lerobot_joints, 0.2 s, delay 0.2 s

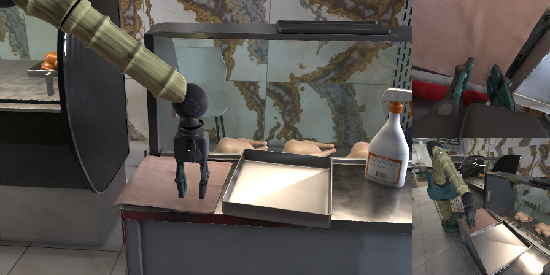R joints 149 33 -31 85 -9 -51 -80, 632 -769 921, 1 0 -100, 67 -74 1, 40. Torso joints 531. Camera -3 -1589 1493, 59 71 -39, 77 -64 0
{"j1.pos": 148.6, "j2.pos": 32.8, "j3.pos": -31.1, "j4.pos": 85.4, "j5.pos": -9.0, "j6.pos": -50.6, "j7.pos": -79.9, "grip.pos": 35, "t1.pos": 530.7}

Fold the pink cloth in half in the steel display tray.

{"j1.pos": 140.5, "j2.pos": 30.4, "j3.pos": -24.9, "j4.pos": 74.5, "j5.pos": -5.5, "j6.pos": -57.5, "j7.pos": -77.4, "grip.pos": 25, "t1.pos": 529.8}
